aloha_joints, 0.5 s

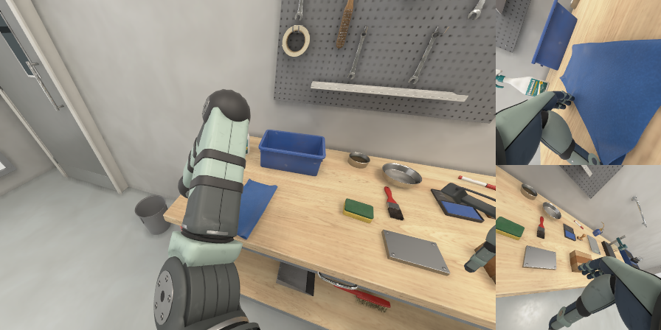R joints 140 -7 67 74 70 -20 -9, 529 57 267, 0 0 -100, 100 0 0, 81, tips 13 -10 103, 18 89 104, 3 90 105, -11 90 102. L joints 144 37 -76 135 -48 34 -52, 212 547 4, -9 20 -98, -82 -57 -4, 81, tips 12 24 95, 18 -101 97, 3 -102 98, -10 -102 95. Torso joints 735. Camera 91 82 582, 35 72 -60, 90 -43 0
[2.520, 0.642, -1.330, 2.356, -0.832, 0.600, -0.913, 1.00, 0.012, 0.024, 0.095, 0.018, -0.101, 0.097, 0.003, -0.102, 0.098, -0.010, -0.102, 0.095, 2.450, -0.117, 1.163, 1.283, 1.214, -0.343, -0.157, 1.00, 0.013, -0.010, 0.103, 0.018, 0.089, 0.104, 0.003, 0.090, 0.105, -0.011, 0.090, 0.102, 0.735]

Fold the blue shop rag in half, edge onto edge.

[2.478, 0.633, -1.281, 2.332, -0.758, 0.627, -0.776, 1.00, 0.014, 0.029, 0.091, 0.018, -0.106, 0.093, 0.003, -0.107, 0.094, -0.010, -0.106, 0.092, 2.450, -0.121, 1.163, 1.279, 1.215, -0.345, -0.158, 1.00, 0.013, -0.010, 0.103, 0.018, 0.089, 0.104, 0.003, 0.090, 0.105, -0.011, 0.090, 0.102, 0.735]
